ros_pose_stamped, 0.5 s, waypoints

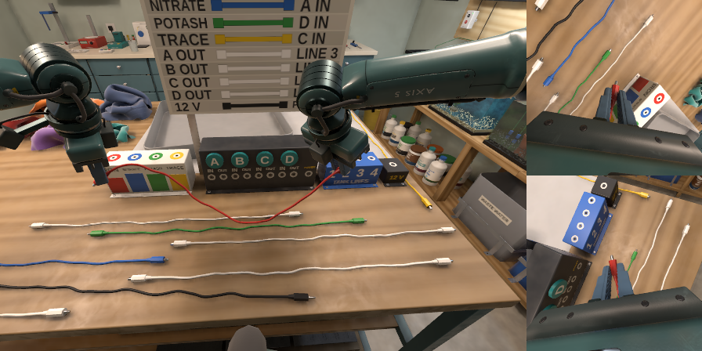R 498 -189 1006, 29 -41 -87, -82 -57 0, 12. L 497 302 1006, 17 22 -96, 84 47 26, 12. Base. Camera 115 -5 1296, 78 -4 -62, -6 -100 0
right_pose: {position: {x: 0.4979, y: -0.1890, z: 1.0059}, orientation: {x: 0.856, y: -0.447, z: 0.230, w: 0.120}}
right_gripper: {position: 0.0121}
left_pose: {position: {x: 0.4966, y: 0.3024, z: 1.0061}, orientation: {x: 0.495, y: 0.857, z: 0.139, w: 0.017}}
left_gripper: {position: 0.0121}
base: {forward: 0.0000, left: 0.0000, turn_left: 0.000}

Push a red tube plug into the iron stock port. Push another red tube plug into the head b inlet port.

right_pose: {position: {x: 0.5048, y: -0.0607, z: 1.0047}, orientation: {x: 0.937, y: -0.237, z: 0.250, w: 0.063}}
right_gripper: {position: 0.0000}
left_pose: {position: {x: 0.5259, y: 0.3434, z: 1.0341}, orientation: {x: 0.327, y: 0.917, z: 0.045, w: 0.223}}
left_gripper: {position: 0.0000}
base: {forward: -0.0001, left: 0.0003, turn_left: 0.000}
